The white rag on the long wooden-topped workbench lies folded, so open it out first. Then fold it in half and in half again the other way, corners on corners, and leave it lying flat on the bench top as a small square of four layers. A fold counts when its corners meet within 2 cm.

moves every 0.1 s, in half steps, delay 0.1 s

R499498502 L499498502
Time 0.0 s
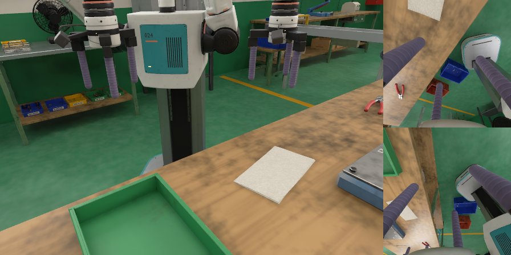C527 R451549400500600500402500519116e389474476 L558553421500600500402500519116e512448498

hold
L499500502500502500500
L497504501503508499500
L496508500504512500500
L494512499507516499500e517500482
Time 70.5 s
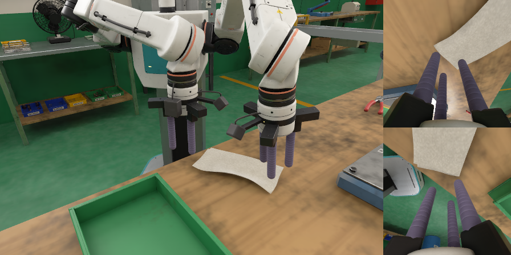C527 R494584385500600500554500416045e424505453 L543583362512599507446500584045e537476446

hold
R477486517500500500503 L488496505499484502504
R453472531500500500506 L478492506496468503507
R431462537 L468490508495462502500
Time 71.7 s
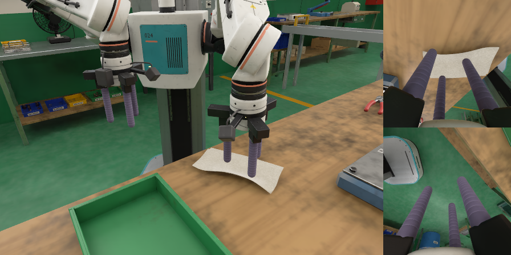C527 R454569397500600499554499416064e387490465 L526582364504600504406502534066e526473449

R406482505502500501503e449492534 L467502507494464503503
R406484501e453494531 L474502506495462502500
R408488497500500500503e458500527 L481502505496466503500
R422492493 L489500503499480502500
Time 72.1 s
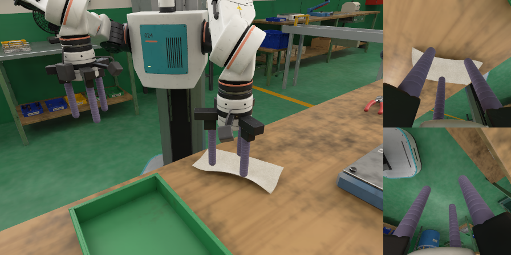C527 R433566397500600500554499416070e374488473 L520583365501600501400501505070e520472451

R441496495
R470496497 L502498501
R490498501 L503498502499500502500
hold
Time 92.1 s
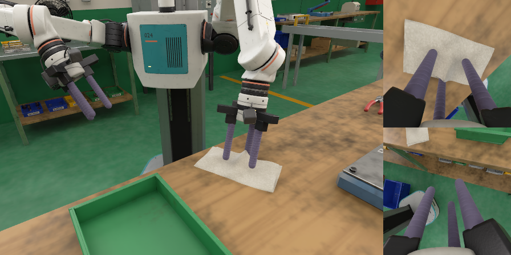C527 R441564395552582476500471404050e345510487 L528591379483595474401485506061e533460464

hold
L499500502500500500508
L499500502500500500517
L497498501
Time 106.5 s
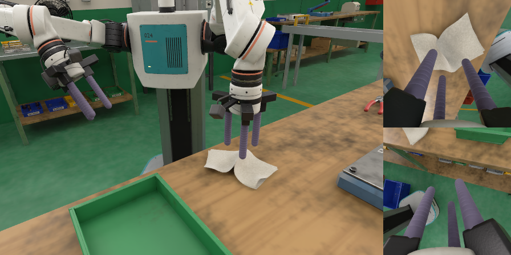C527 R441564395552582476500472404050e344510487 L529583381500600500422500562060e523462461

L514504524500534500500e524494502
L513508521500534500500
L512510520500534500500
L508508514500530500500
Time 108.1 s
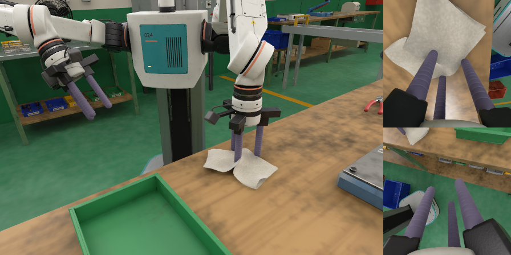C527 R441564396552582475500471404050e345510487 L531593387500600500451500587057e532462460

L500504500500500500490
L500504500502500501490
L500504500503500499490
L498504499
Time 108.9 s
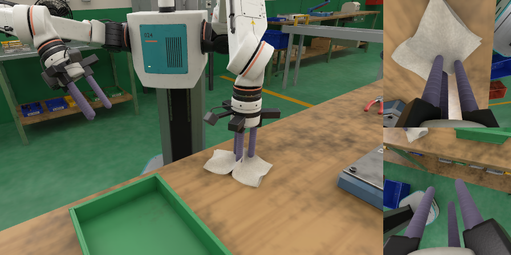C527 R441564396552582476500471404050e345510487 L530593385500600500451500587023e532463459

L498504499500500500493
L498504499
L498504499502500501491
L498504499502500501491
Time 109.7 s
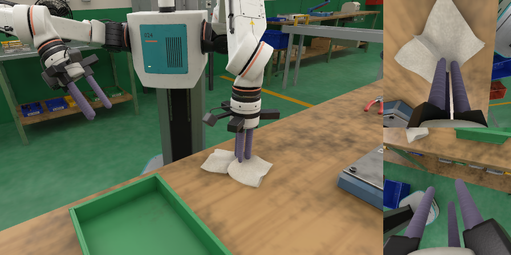C527 R441564395552582476500471404050e345510487 L530593384500600500450500587014e531464459

L501504503
hold
L501502503
L501498503
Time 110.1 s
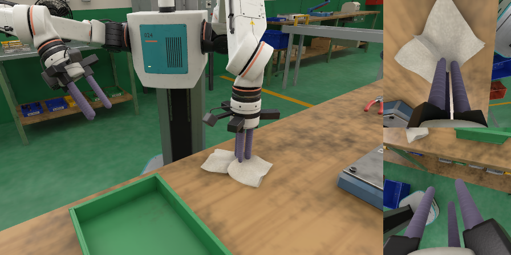C527 R441564395552582476500471404050e345510487 L530593384500600500450500587013e531464459

L501492503
L501484503
L501474503
L502466501
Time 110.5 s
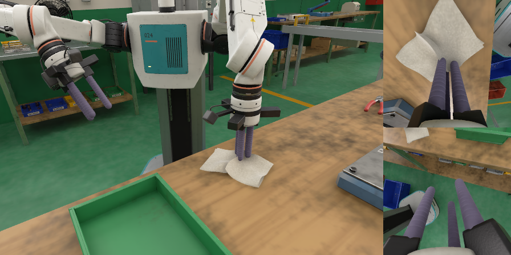C527 R441564395552582476500472404050e345510487 L530590384500600500450500587013e532463459

L503462499
L503462499
L503470499
L502484501
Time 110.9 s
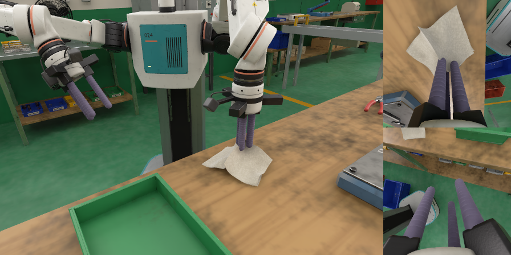C527 R441564395552582476500471404050e344510487 L530583384500600500450500587013e532460463

hold
hold
L501500503500500500490
hold
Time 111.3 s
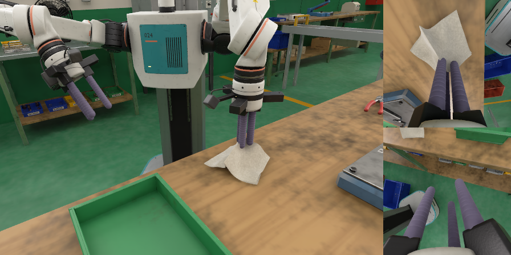C527 R441564395552582476500472404050e345510487 L530582384500600500450500587012e532460464

hold
hold
hold
L500498500500500500497
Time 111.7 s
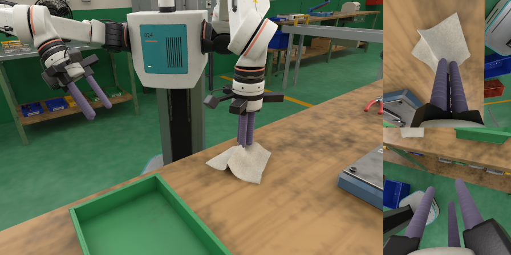C527 R441564395552582476500472404050e345510487 L530582384500600500450500587009e532460464

hold
L501498503
L501498503500500500504
hold
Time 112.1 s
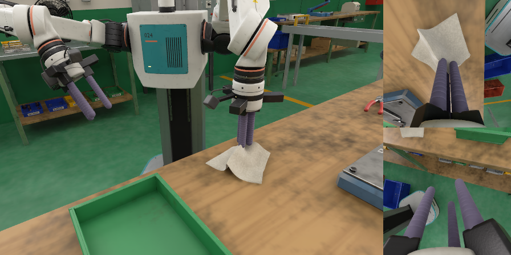C527 R441564395552582476500472404050e345510487 L530582384500600500450500587010e532460464

L502492501496500500500
L505478498487500499500
L513464493478502499500
L519456490471502495500e489472549
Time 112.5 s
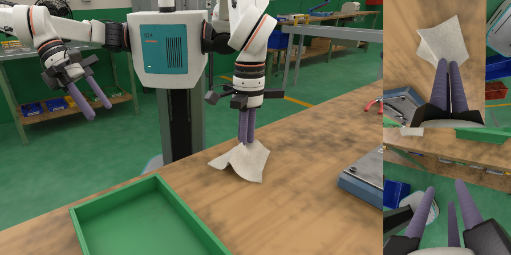C527 R441564395552582476500472404050e345510487 L531579383500600494450506587010e532458466

L527456485466502491500e476474551
L531460481465504485500e469480544
L538466477467504482500e458488534
L541470475469504478500e449496522
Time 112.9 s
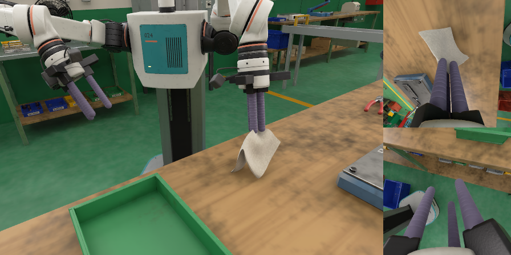C527 R441564396552582476500471404050e345510487 L537570379508595469454531583010e529452478

L540476477474504477500
L536484481479504479500
L528490486484502484500
hold
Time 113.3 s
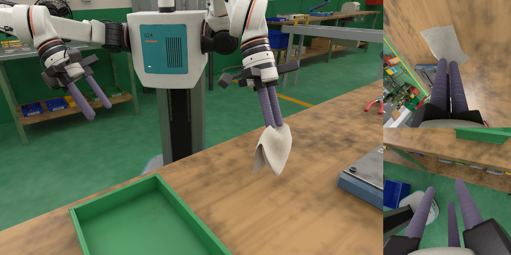C527 R440564395552582476500472404050e345510487 L546566374521586453463552577010e519451482

hold
hold
hold
hold
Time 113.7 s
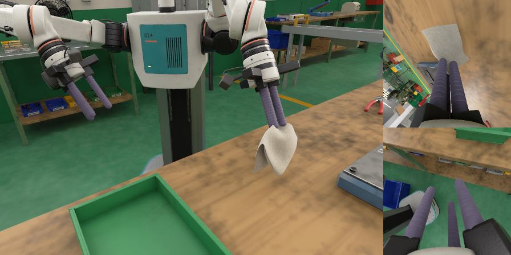C527 R441564395552582476500472404050e345510487 L546566374523584451464554576010e516452482

hold
L502500501
hold
hold
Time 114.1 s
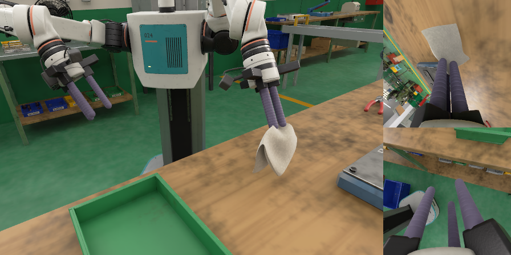C527 R441564395552582476500471404050e345510487 L546566374523584451464554576010e516452482

L501498503
hold
hold
hold
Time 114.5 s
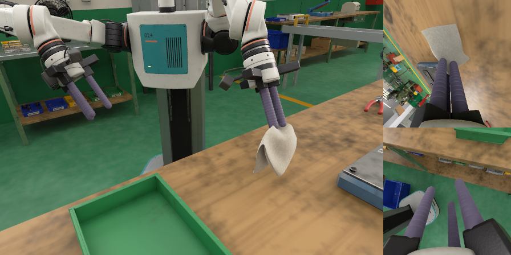C527 R441564395552582476500471404050e345510487 L546566374523584451464554576010e516452482

hold
Le507502492
Le516500493
Le520498493
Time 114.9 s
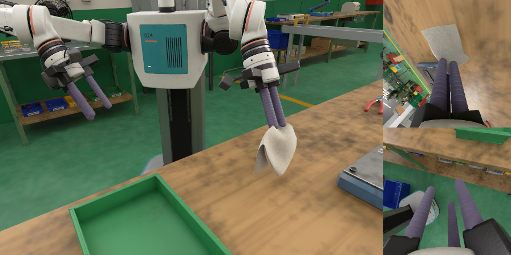C527 R440564395552582476500472404050e345510487 L546566374523584451464554576010e517452482

Le520500493
Le519500495
Le522500494
Le522500494
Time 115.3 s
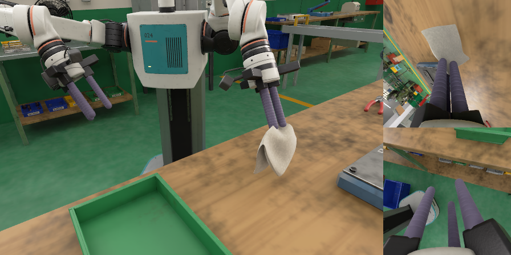C527 R441564395552582476500472404050e345511487 L546566374523584451464554576010e521451482

Le522500494
Le523500492
Le524500493
Le524502493
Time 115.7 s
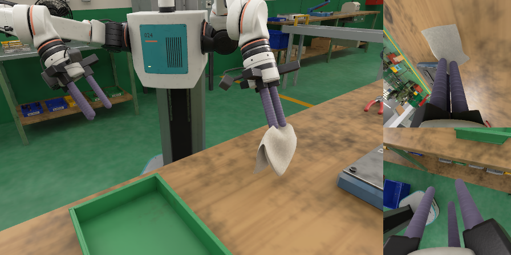C527 R441564395552582476500471404050e345510487 L546566374523584451464554576010e527450482

Le525502491
L499498502e527502492
Le529504493
Le530504491
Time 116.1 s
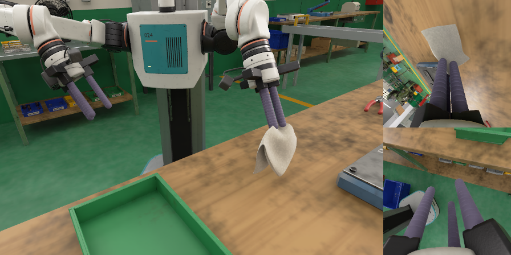C527 R441564395552582476500472404050e345510487 L546566374523584451464554576010e532450482

Le533504491
Le534504492
Le535506490
Le537508491
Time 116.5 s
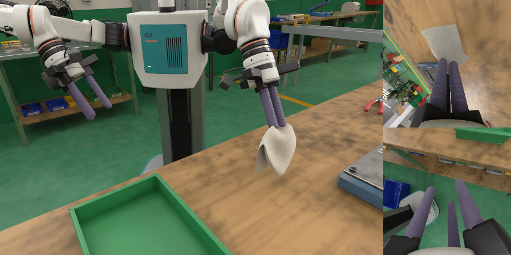C527 R441564395552582476500472404050e345510487 L546566374523584451464554576010e540450482

Le540510490
Le542510491
Le543512489
Le545514488
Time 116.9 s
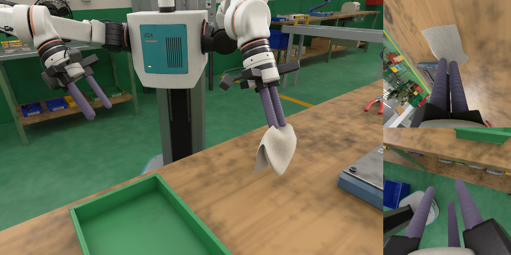C527 R441564395552582476500472404050e345510487 L546566374523584451464554576010e549451481

Le546516487
Le548518488
Le548522488
Le548524488
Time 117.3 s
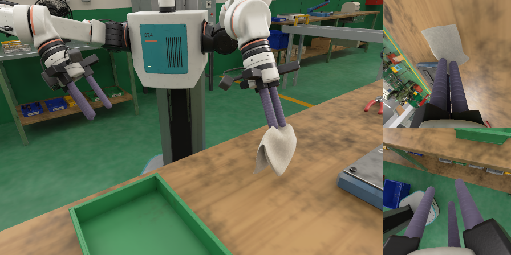C527 R441564395552582476500471404050e345510487 L546566374522584451464554576009e559454480

Le547526485
Le547528485
Le547530485
Le545532484
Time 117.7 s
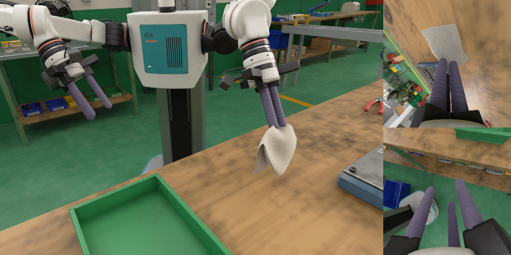C527 R441564395552582476500471404050e345510487 L546566374522584451464554576009e571459479

Le544534483
Le544538483
Le541540484
Le539540483
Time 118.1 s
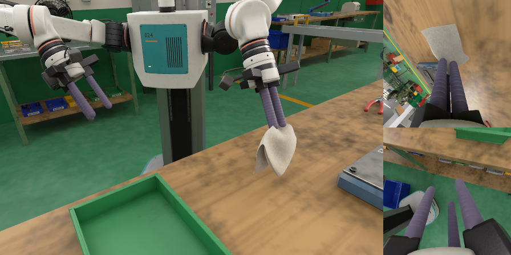C527 R441564395552582476500472404050e345510487 L546566374523584451464554576009e582467477

Le536540484
Le535542483
Le533544482
Le530544482
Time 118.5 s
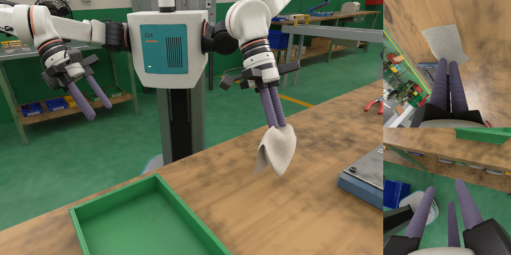C527 R441564395552582476500472404050e345510487 L546566374523584451464554576009e591475475

Le528544483
Le525544484
Le522542485
L499502502498500499500e520542484
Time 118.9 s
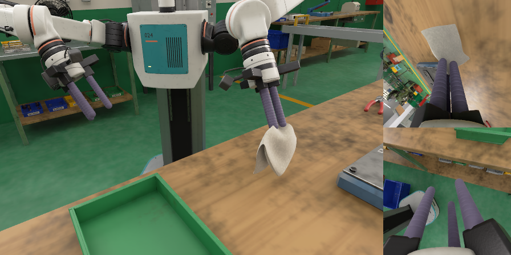C527 R441564395552582476500472404050e345510487 L546566374523584451464554576009e598485473

L495510504493502501500e522542489
L492516507488506500500e523538496
L488520509487508502500
L483522511487506502500
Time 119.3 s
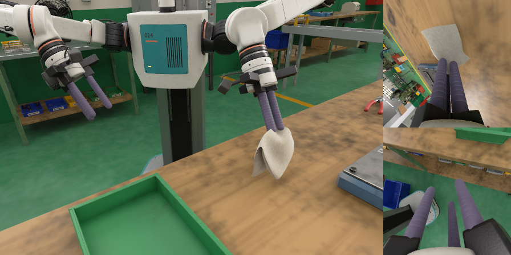C527 R441564395552582476500472404050e345510487 L545569374521581446466558574009e604494472

L479520513489504499500
L475516516491504495500
L470514518493500492500
L468514521495498488500
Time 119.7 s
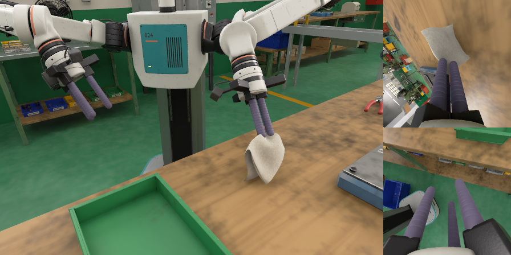C527 R441564395551582476500472404050e345510487 L541574377521577439469564571009e604496471

L466518525500496484500e427446459
L467522523501494482500
L471524520503492483500
L477522517503492486500
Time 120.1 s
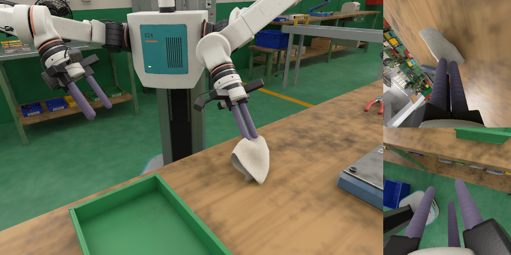C527 R441564395552582476500472404050e345510486 L533578381532573440475568569009e590485463

L490510510502494492500
hold
L501498503500500500500
hold
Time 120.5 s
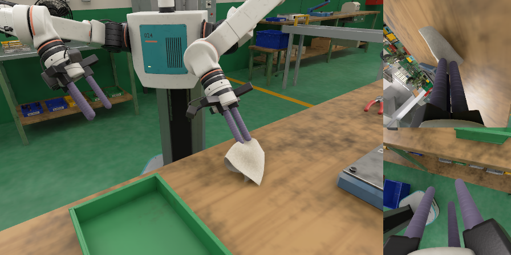C527 R441564395552582476500472404050e345510487 L531581383538572442476568569009e580481458

hold
hold
hold
hold
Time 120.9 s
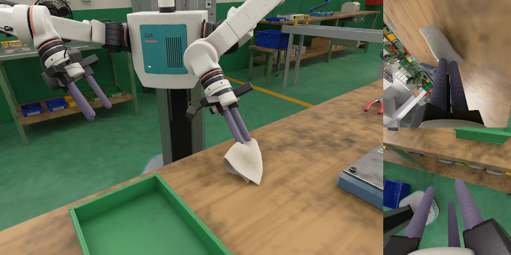C527 R441564395552582476500472404050e345510487 L531581383538572442476568569009e580481458

hold
L492506507500498496500
L483516514501494489500
L475522516502492485500
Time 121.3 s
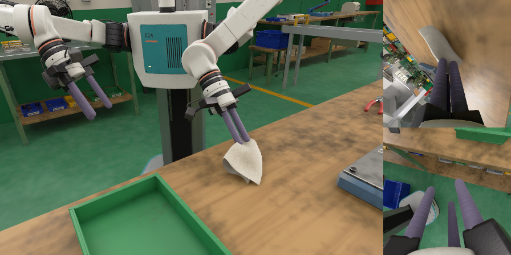C527 R441564396551582476500471404050e345510487 L530582384540571443477569569009e578480457

L474522518500492484500e414494461
L477520517501492487500
L482518515501492489500
L486514513500494491500
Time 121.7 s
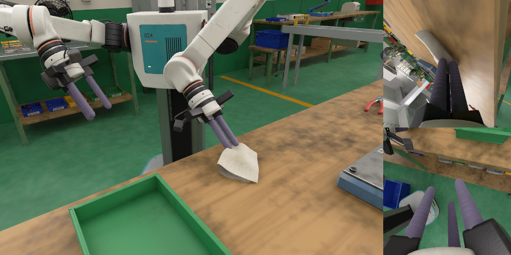C527 R440564395552582476500472404050e345510487 L524587387552567446480570568009e560478449

L488508509501496494500
L494504506
L500500504500500500500
hold
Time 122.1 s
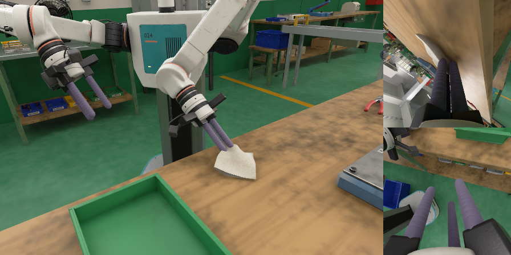C527 R440564395552582476500472404050e345510487 L522589388556565448481571568009e551477447

hold
hold
hold
L501496503500500500510
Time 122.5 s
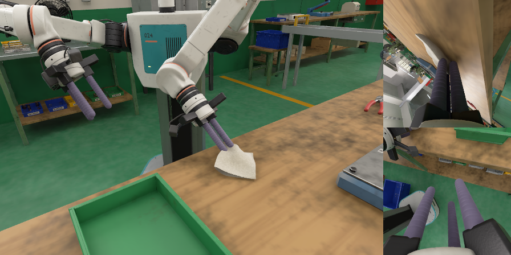C527 R441564395552582476500471404050e345510487 L522589388555565448481571568009e551477447

L500494504500500500515
L501494507
L500496509
L498496515
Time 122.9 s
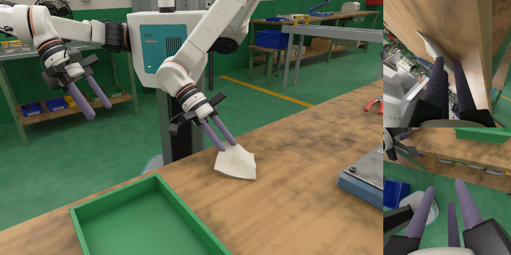C527 R441564395552582476500472404050e345510487 L522588389555565448481571568024e551477447

L496496523e497498501
L493492528e501494503
L491486534503500504500
L488476534504500509500
